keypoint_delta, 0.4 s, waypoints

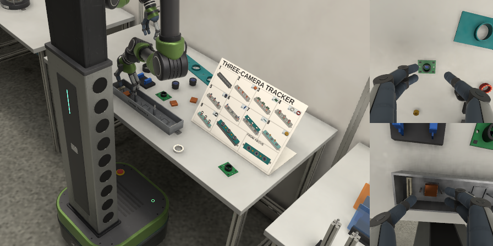R -179 1071 1539, 0 100 -1, 82 -1 -57, 54, tips 0 -38 145, 12 34 146, -12 33 146. L -97 1019 1955, 0 100 0, 66 0 -75, 50, tips 0 34 146, 12 -33 147, -12 -33 147. Base. Camera 1123, 5 63 77, 100 -8 0

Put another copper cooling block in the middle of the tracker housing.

R577441508509501519487501482t500500500i500502500m500503500 L500500500503500496497500503t500500500i500500500m500500500 B500500500
